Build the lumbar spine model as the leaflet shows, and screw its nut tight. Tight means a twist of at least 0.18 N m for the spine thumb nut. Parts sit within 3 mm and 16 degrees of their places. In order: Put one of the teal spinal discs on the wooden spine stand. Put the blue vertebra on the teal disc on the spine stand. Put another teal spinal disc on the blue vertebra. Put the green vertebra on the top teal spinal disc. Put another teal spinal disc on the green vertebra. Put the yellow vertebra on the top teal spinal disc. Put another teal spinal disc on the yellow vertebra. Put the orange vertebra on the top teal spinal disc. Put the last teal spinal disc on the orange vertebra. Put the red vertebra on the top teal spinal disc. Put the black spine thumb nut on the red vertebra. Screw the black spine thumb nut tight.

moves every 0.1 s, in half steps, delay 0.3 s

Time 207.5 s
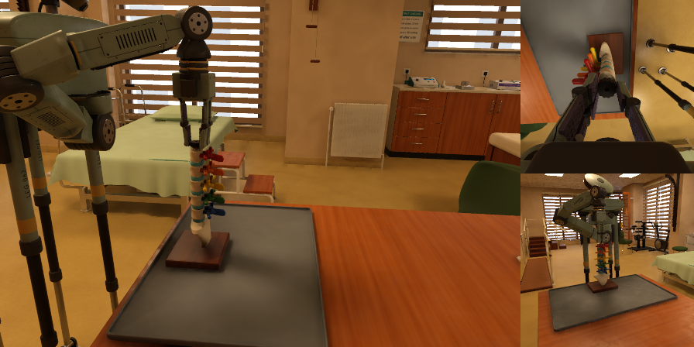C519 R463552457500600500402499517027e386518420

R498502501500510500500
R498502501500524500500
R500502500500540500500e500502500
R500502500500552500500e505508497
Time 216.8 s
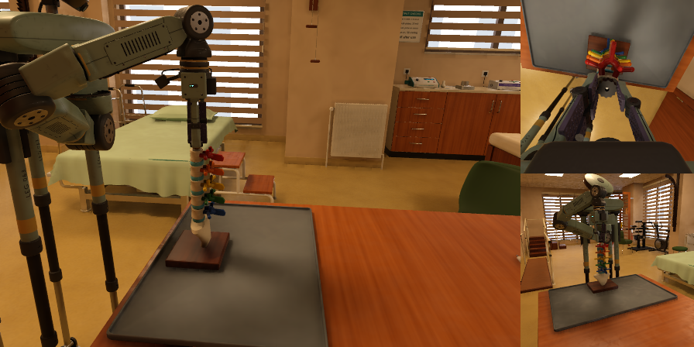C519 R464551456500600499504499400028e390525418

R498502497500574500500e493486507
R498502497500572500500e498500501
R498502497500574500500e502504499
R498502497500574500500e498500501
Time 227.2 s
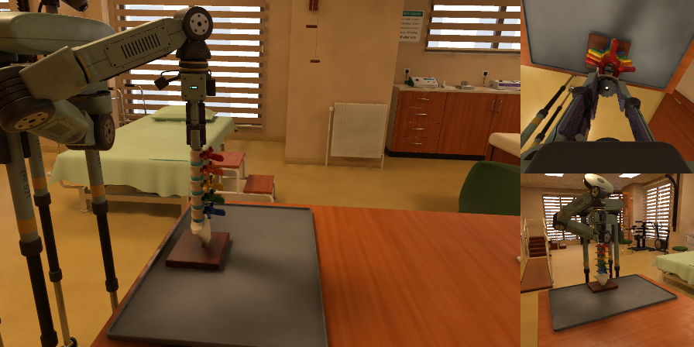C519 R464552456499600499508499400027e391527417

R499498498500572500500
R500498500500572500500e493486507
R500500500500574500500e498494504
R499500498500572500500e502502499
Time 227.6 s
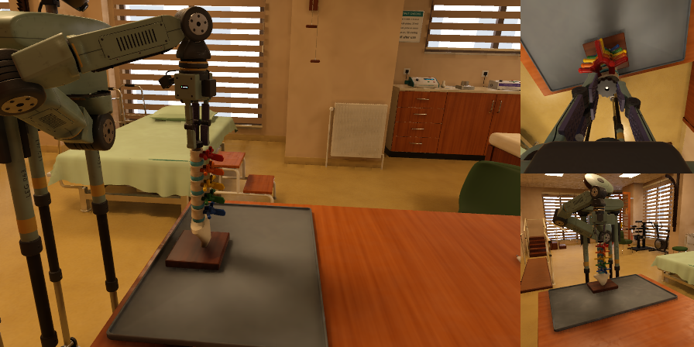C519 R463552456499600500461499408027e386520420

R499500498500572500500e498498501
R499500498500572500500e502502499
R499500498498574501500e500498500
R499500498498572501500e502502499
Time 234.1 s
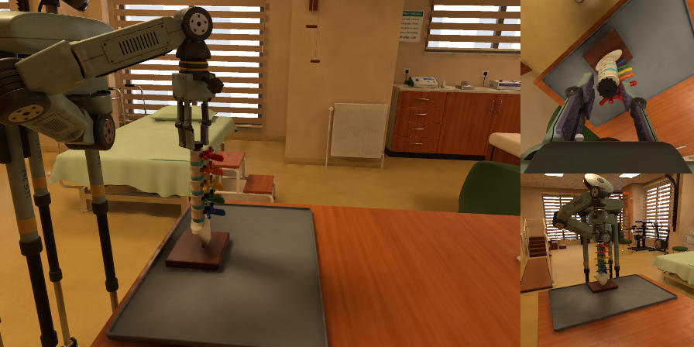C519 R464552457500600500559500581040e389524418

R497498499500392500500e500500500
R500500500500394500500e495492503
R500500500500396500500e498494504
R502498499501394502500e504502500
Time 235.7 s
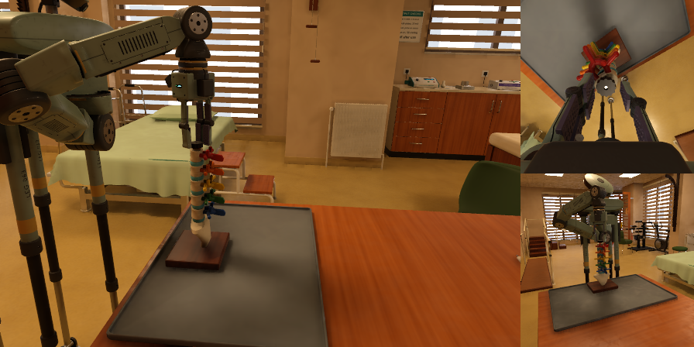C519 R463552456499600500447499415040e388524418

R500500500500454500500
R500502500498480501500
R500500500
R500500500500500500500
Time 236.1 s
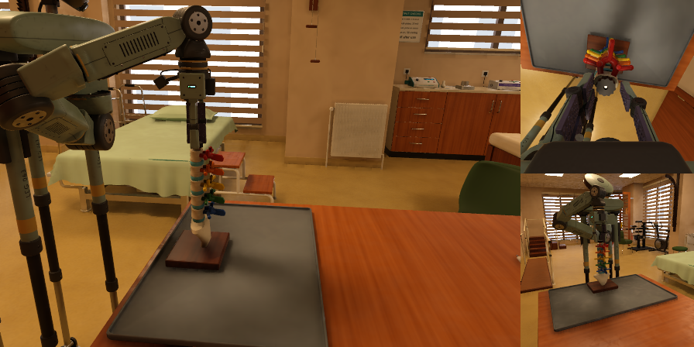C519 R464552456500600499513500401040e391527417

hold
R500500500500502500496
R501500502
R502502503500500500480
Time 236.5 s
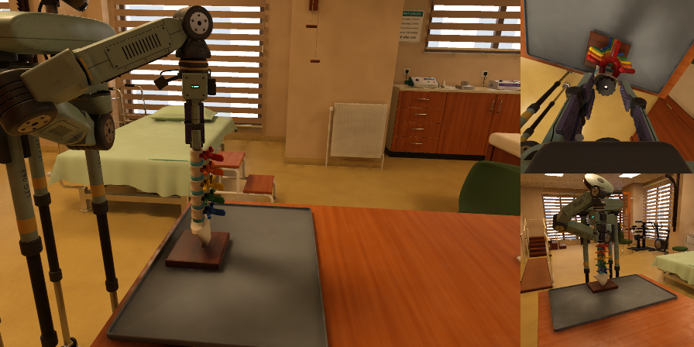C519 R464552456499600499522499403040e392528417

hold
R500500500
hold
hold
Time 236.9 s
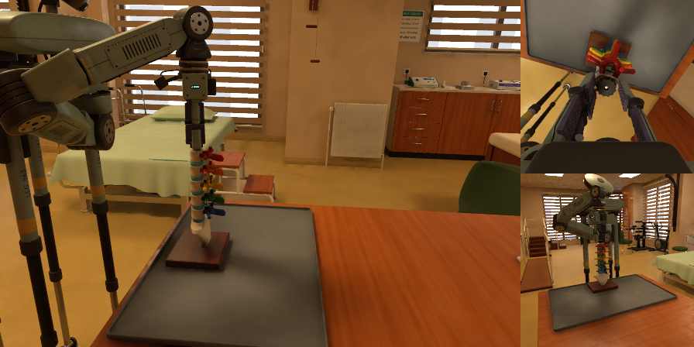C519 R464552456500600499522499402032e392528417

hold
hold
hold
hold
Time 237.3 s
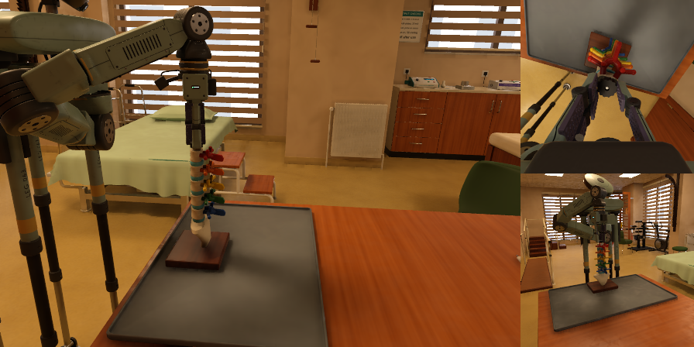C519 R464552456499600499522499402028e392528417

hold
R499498498500510500500
R499498498500522500500
R499498498500534500500
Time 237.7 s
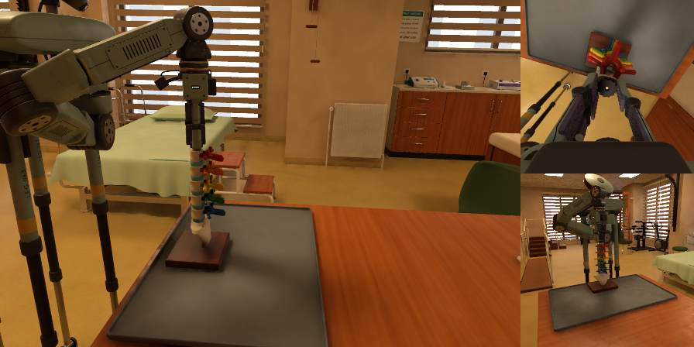C519 R464552456499600499522499402028e392528417

R501498497500546500500e482472509
R501498497500554500500
R500500496500558500500
R498500497500560500500
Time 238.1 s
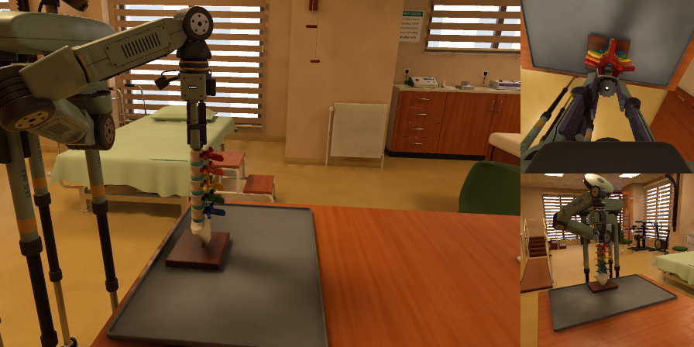C519 R464552456499600499503499400027e391526417

R498500497500562500500e477466517
R499500498500562500500e487480510
R499500498500562500500e498498501
R499500498500560500500
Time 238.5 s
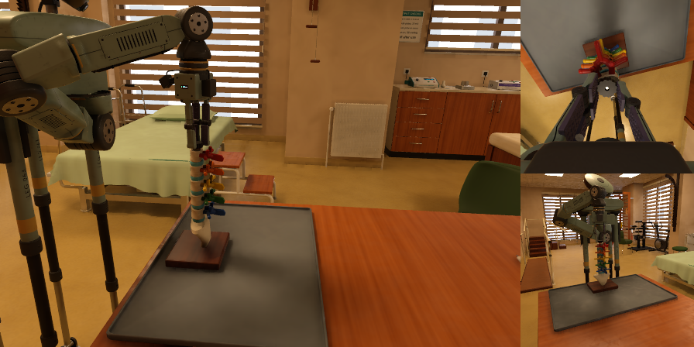C519 R464552456499600500460500408027e387520419

R499500498500560500500e499502498
R499500498500562500500e502506496
R499500498500560500500e504510495
R497500499500562500500e497500499
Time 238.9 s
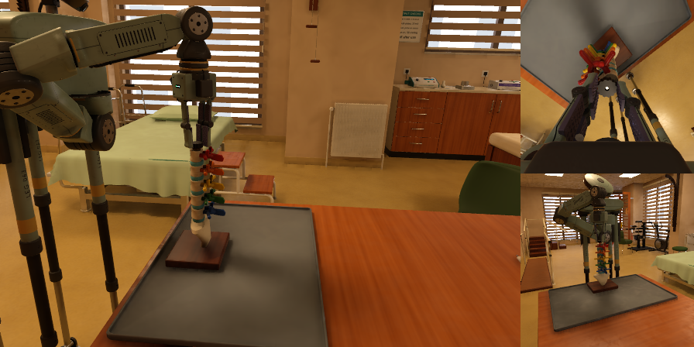C519 R464552456499600500424499435027e385517421

R497500499498562501500e498500501
R497500499498556501500e501506497
R497500499500550500500
R499500498500538500500
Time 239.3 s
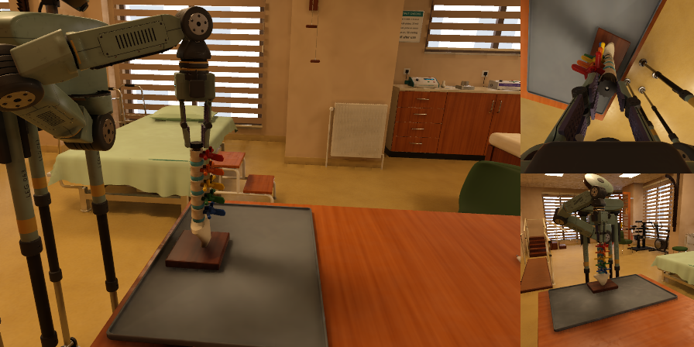C519 R464552456499600501403499476027e385518421

R499500498500528500500e500500500
R499500498500516500500
hold
hold
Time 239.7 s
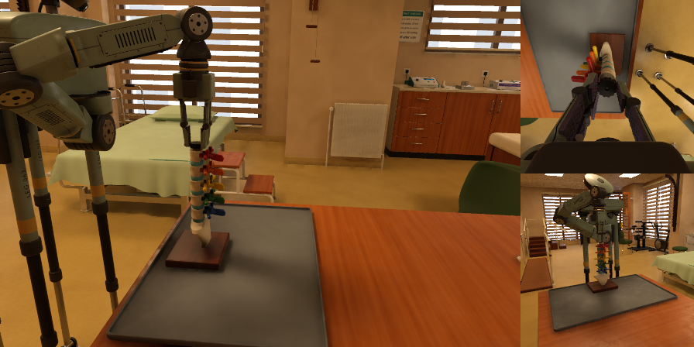C519 R464552457499600501400499508027e385517421

R499500498500506500500
R497500499500512500500
R497500499500520500500
R497500499500526500500e503504498
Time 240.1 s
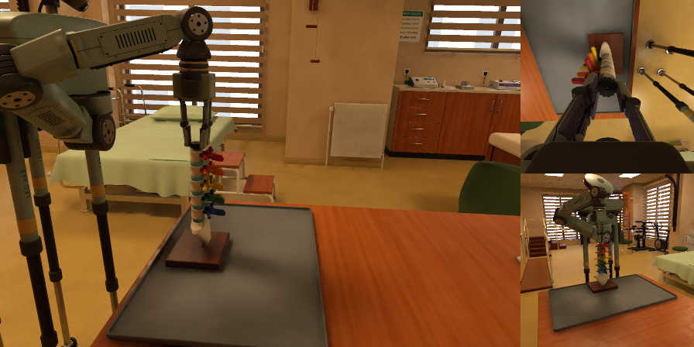C519 R464552457499600501401499513027e385518421

R499498498498530501500e509516492
R499498498498532501500
R499498498500532500500
R499500498500528500500
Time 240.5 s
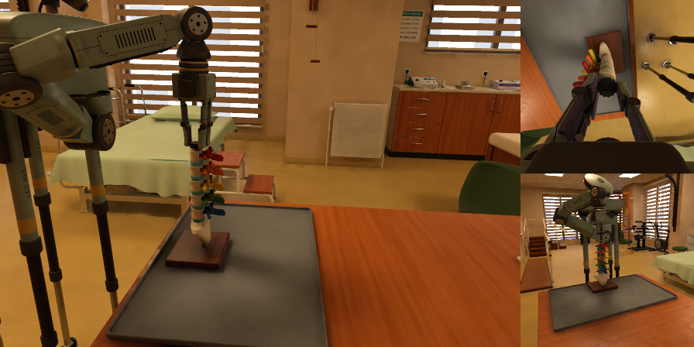C519 R464552457500600501404499529027e385517421

R500500496500522500500e498498501
R500498496500516500500e504508495
hold
hold
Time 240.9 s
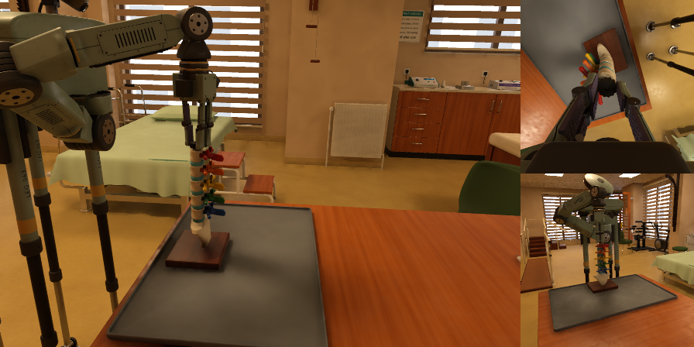C519 R464552457500600501413499549027e385517421

hold
R499500498497504499500
R499500498497508499500
R499500498498510501500
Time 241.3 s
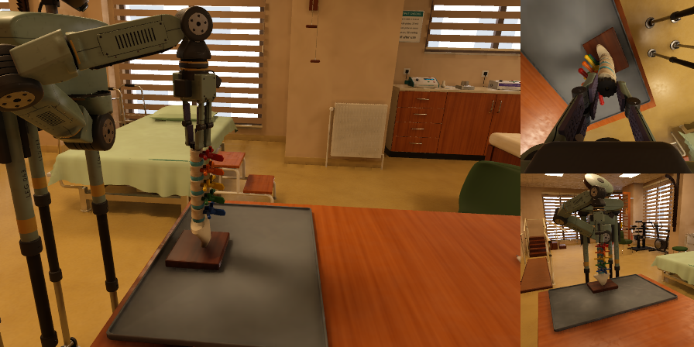C519 R464552456500600501415499553027e385518420

R497500499500510500500
R497502499500512500500
R499502498498512501500
R497502499498510501500e501504497
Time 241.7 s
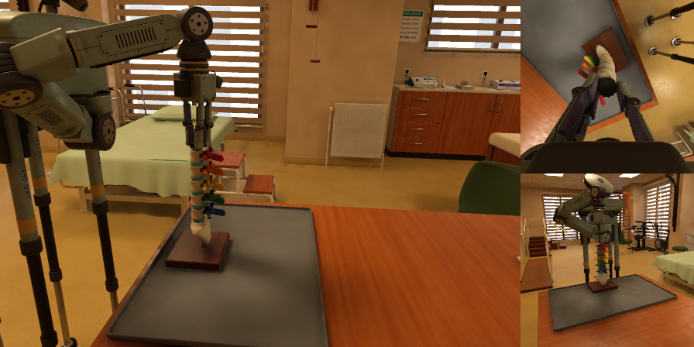C519 R464552457500600501418499558027e385517421

R497504499500508500500
Re502510496
hold
hold
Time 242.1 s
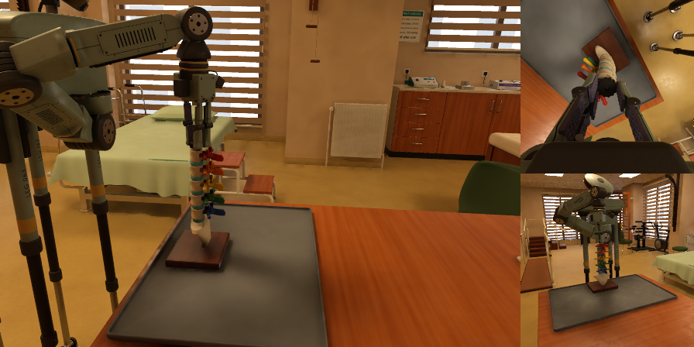C519 R464552457500600501423499564027e385517421

hold
hold
R497504499498506501500
R497504499498514501500
R497504499500520500500
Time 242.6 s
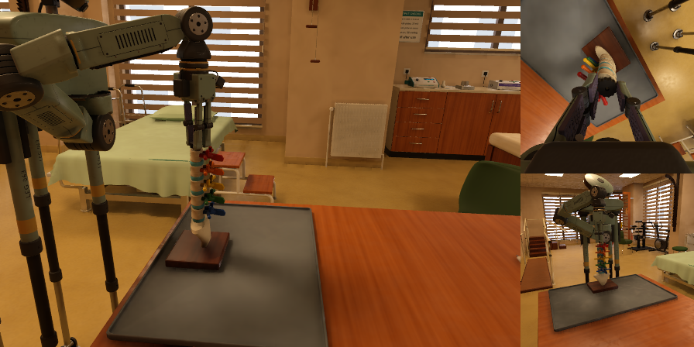C519 R464552457500600501424499565027e385518421

R497504499500526500500e500506496
R497504499500528500500e506516491
R497504499500530500500
R497504499498530501500
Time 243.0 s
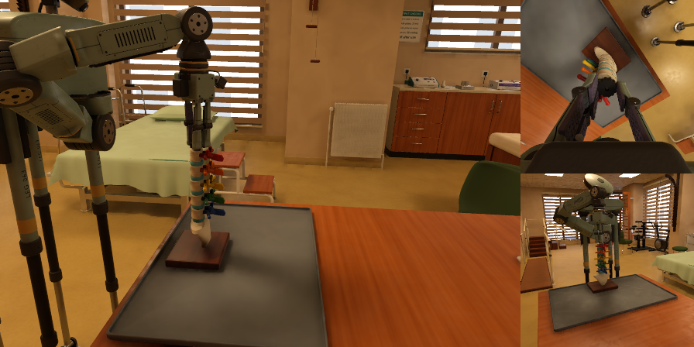C519 R464552457500600501432500573027e385516421

R497504499498528501500
R497504499500524500500e500502500
R498502501500516500500e506510494
R498502501500508500500
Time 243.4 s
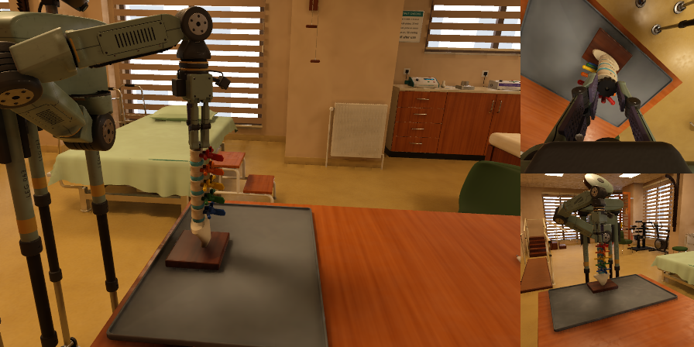C519 R464552457500600501449500586027e385517421

hold
hold
R498502501498506501500
R498502501498514501500
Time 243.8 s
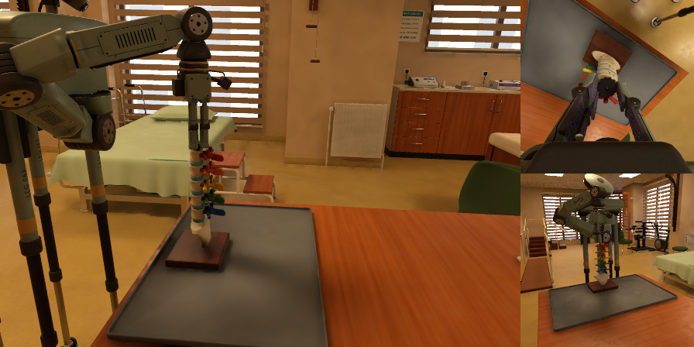C519 R464552457500600501458500591027e385517421

R497502499500522500500e502508496
R497504499500526500500e508520490
R500504500500528500500
R498504501500528500500
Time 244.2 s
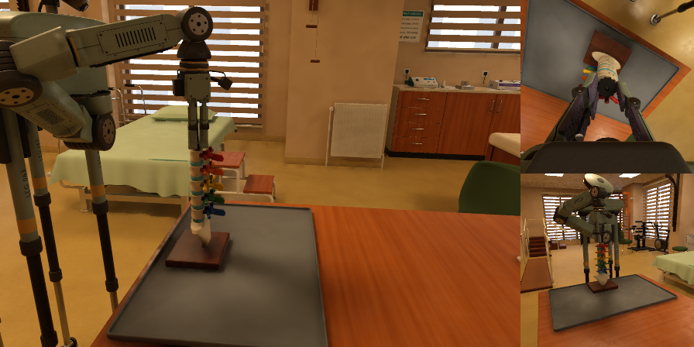C519 R464552457500600500465500594027e385516421

R498504501500528500500e495492503
R498504501498528501500e502504499
R498504501498524501500e507512496
R498504501500518500500e507512493
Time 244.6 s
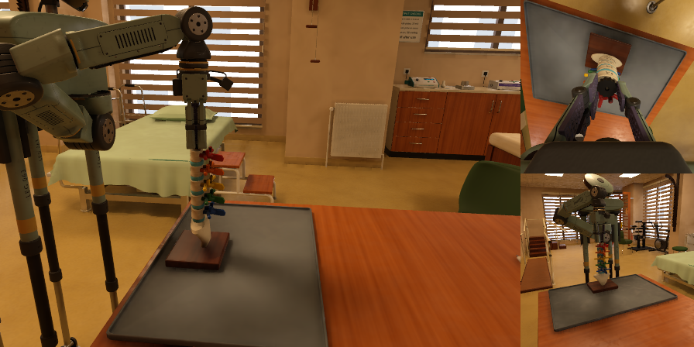C519 R464552457501600501485500599027e385518421

hold
hold
hold
R498504501500506500500
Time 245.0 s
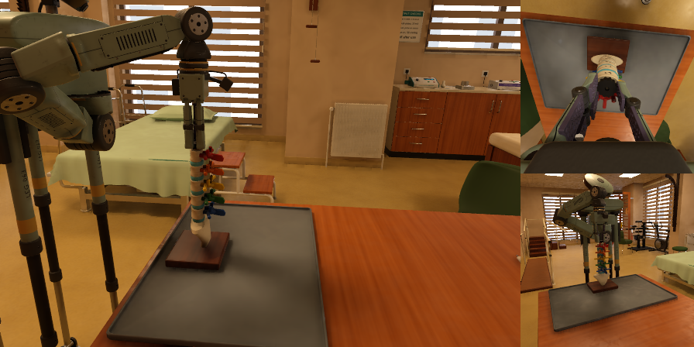C519 R464552457501600500500500600027e386519420

R498504501500514500500
R498504501500522500500
R498502501500528500500
R498502501500530500500e502502499
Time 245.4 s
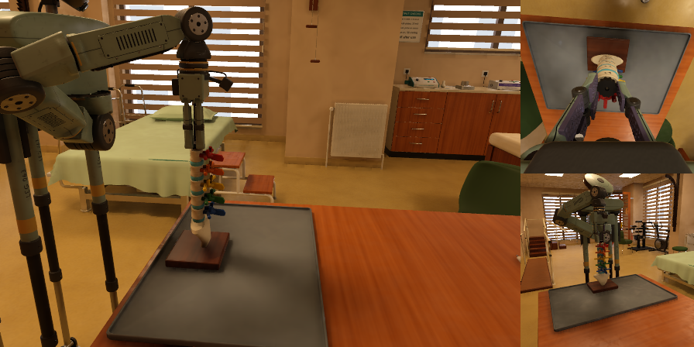C519 R464552457501600500504500600027e386519420

R498504501500530500500e509516492
R498504501498530501500
R498504501498528501500
R497504502500524500500
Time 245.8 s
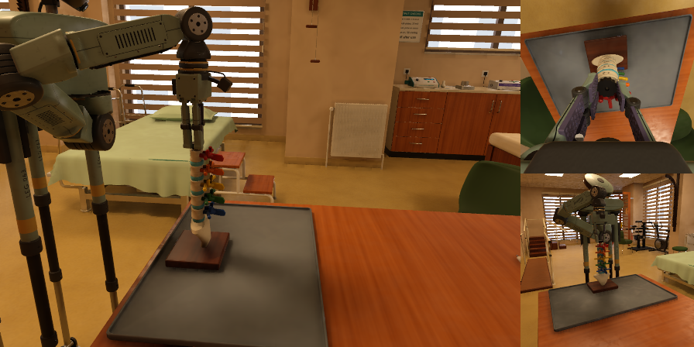C519 R464552457501600500524500597027e385518421

R496504500500518500500
hold
R498504501
hold
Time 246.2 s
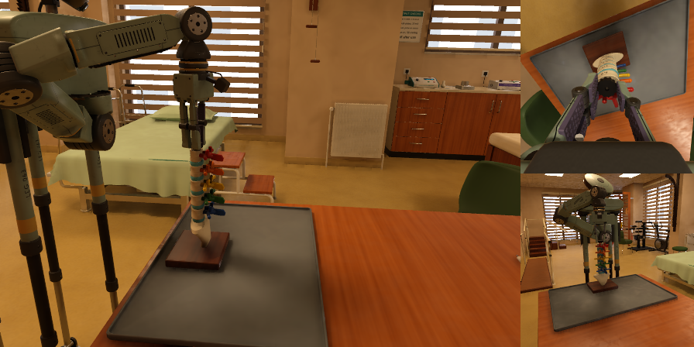C519 R464552457501600500542500591027e385517421

hold
hold
hold
R498504501499506503500e507508496
R497504499499514503500e510514494
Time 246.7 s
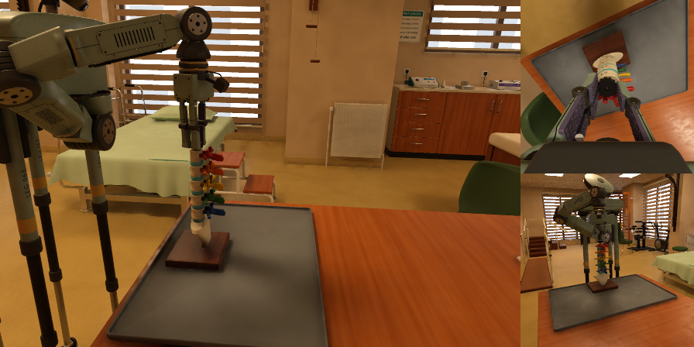C519 R464552457501600500544500590027e384516421

R497504499499522503500e507516493
R498504501498528501500
R498504501498530501500
R498504501500530500500e496490505
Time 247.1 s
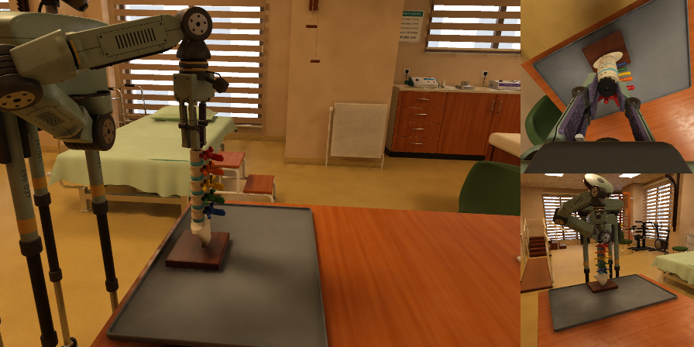C519 R464552457501600500550500586027e385518421

R498504501501530502500e503504498
R498504501501528502500e509514492
R497504502500524500500
R497504502500518500500
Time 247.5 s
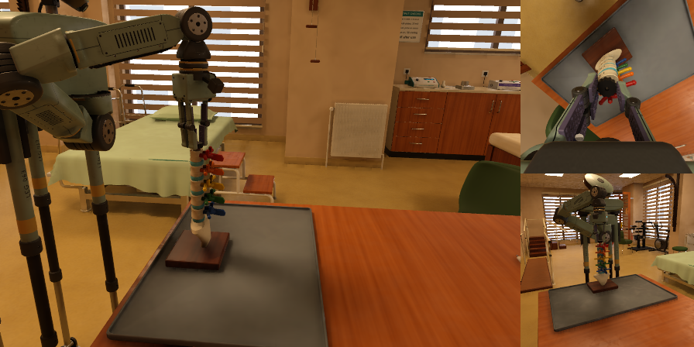C519 R464552457501600500568500573027e385517421

hold
hold
hold
R497502502499508503500
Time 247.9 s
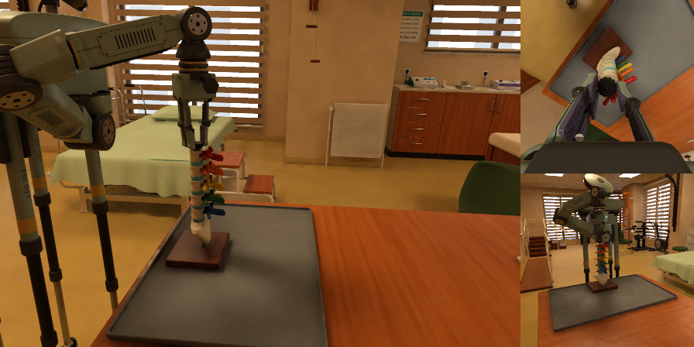C519 R464552457501600500579499561027e385518420

R497502502499514503500
R497502502501522502500e499496503
R497502502501528502500e505506497
R499502503499528503500e510514494
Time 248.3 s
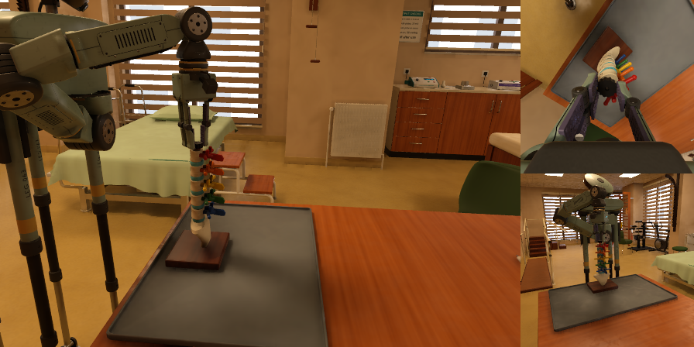C519 R464552457501600500581499558027e385517421

R499502503499530503500
R498502504501530502500
R499502503501530502500e496490505
R499502503501524502500e502500499
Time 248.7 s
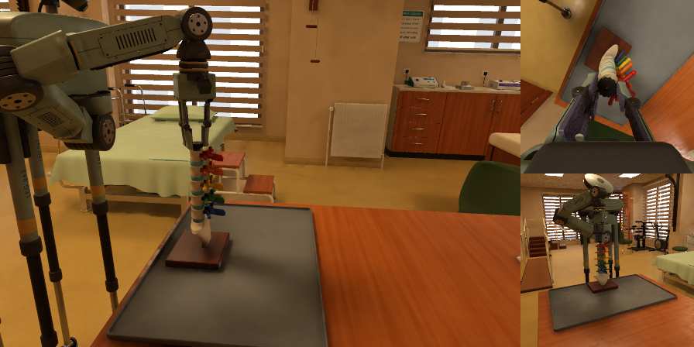C519 R464552456501600499591500541027e386518420

R499502503500518500500e505506497
hold
hold
hold
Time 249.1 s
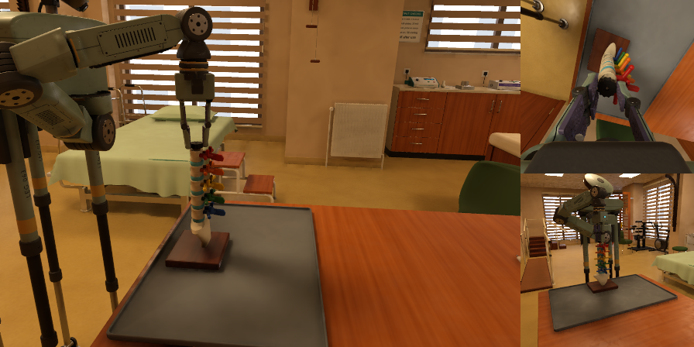C519 R464552456501600499598499522027e385517421

R499502503501506502500
R499502503501514502500
R499502503501522502500e505506497
R499502503501526502500e511518491
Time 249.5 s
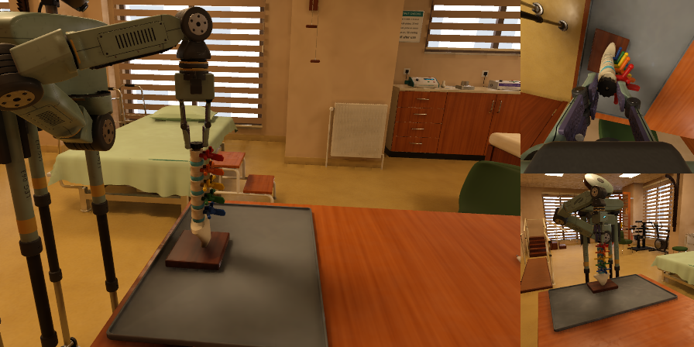C519 R464552456501600499598500520027e385518421

R499502503500528500500
R499502503500530500500
R499502503500530500500e496492505
R499502503500530500500e503504498
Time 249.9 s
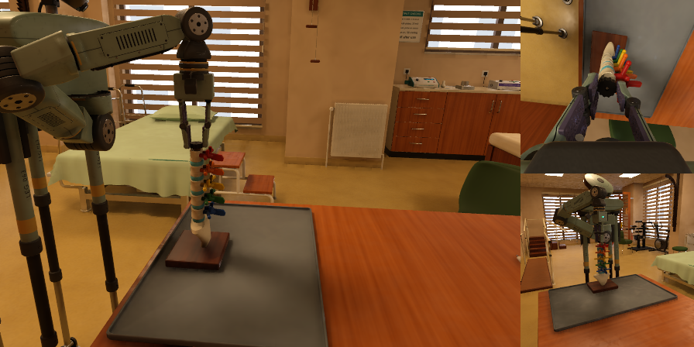C519 R464552456500600499600500503027e386519420

R499502503501524502500e508512495
R499502503500516500500e508512495
R500502504500508500500
hold
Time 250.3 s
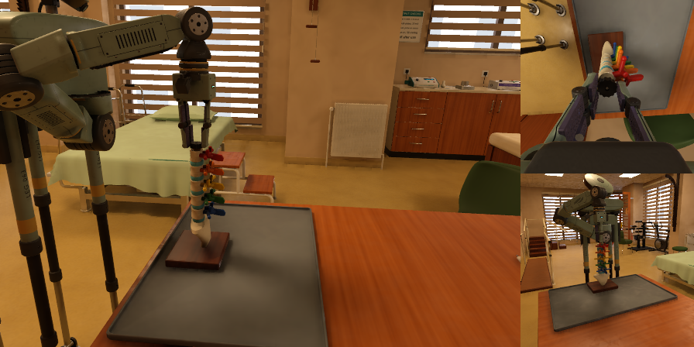C519 R464552456500600499598500481027e385518421

hold
R499502503
hold
R499502503501504502500
R499502503501510502500
R499502503500516500500
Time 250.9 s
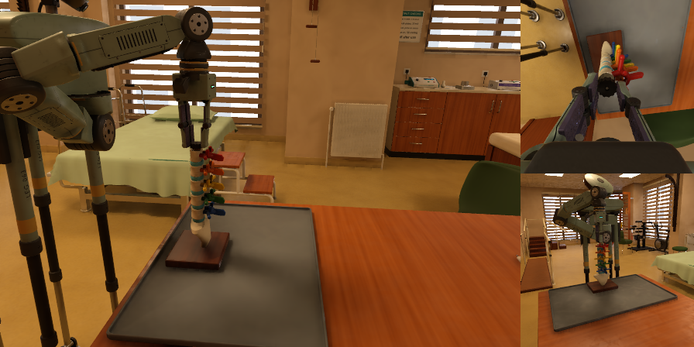C519 R464552456500600499597499475027e386519420

R499502503501524502500
R499502503501528502500e498496501
R499502503500530500500e502502499
R499502503500530500500
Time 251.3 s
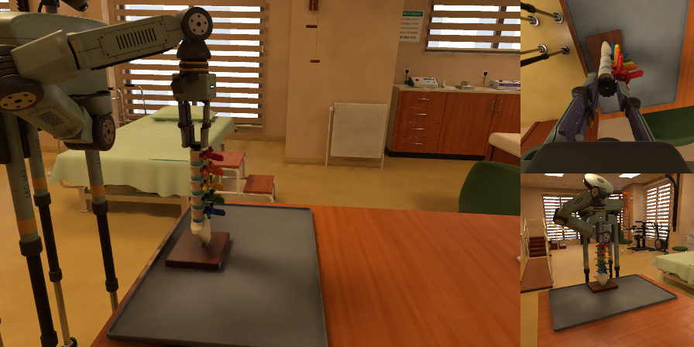C519 R464552456500600499595499468027e386518421

R499502503500530500500e498498501
R499502503500526500500e502506496
R499502503500520500500
R499502503500512500500
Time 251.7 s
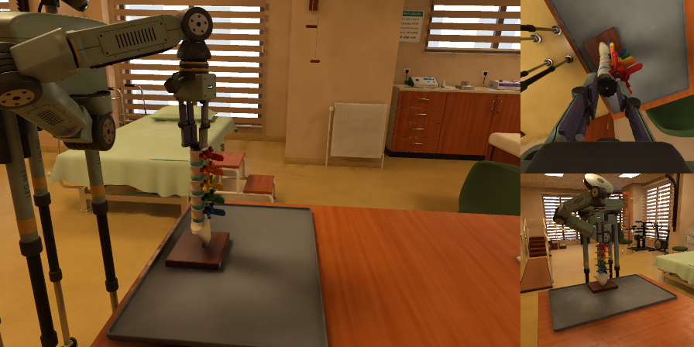C519 R464552456500600499586499448027e385517421

hold
R501502502503502501500
hold
hold
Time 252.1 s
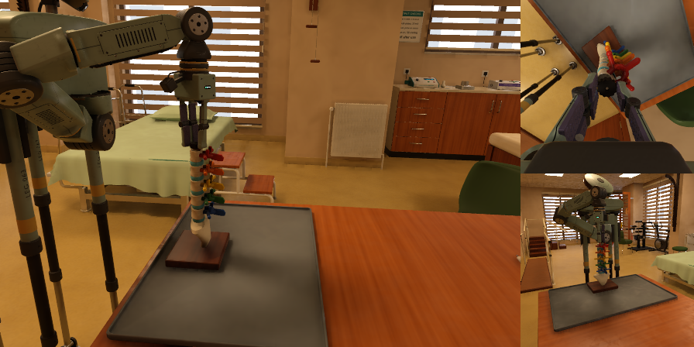C519 R464552456500600498577499436027e385517421

R501500502
R501498502500500500500
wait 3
R502498503500500500515
R502498503500500500512
hold
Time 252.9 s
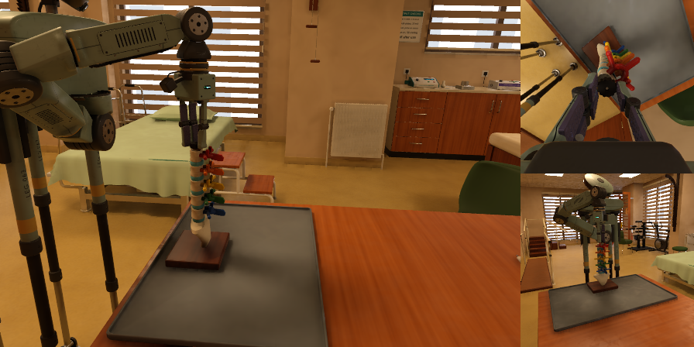C519 R464552456500600499576499435027e385517421

hold
R499500498
hold
R500500500500488500500
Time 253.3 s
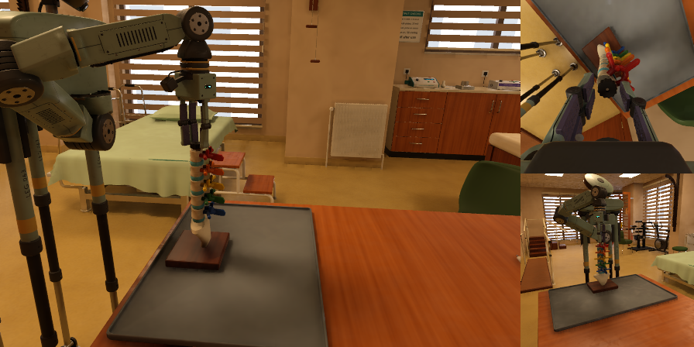C519 R464552457500600499576499435040e385516421

R498500501500466500500
R498502501501440502500
R499502498501416502500
R500500500500402500500e514528489
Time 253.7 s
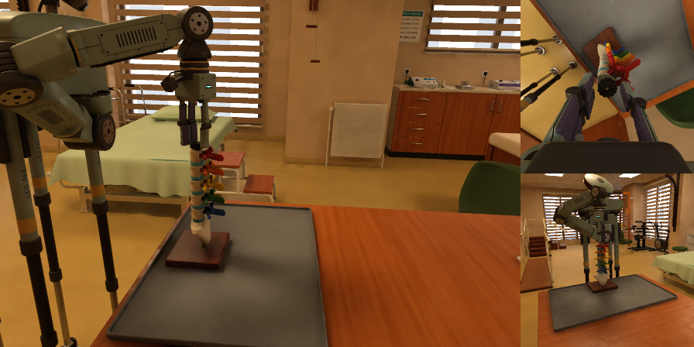C519 R464552456500600499580499440040e385517421

R500500500500396500500e502504499
R500500500500394500500e503504498
R500500500500396500500e503504498
R500500500500396500500e497496502
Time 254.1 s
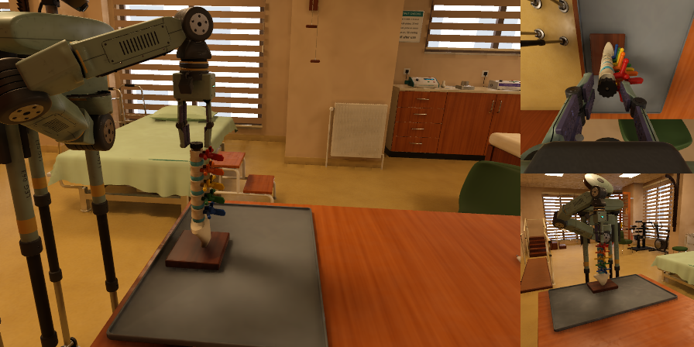C519 R464552457500600499600500502040e389523418

R500500500500396500500e502502499
R500500500500396500500e503504498
R500502500500396500500e498496501
R498500501500394500500e495494503
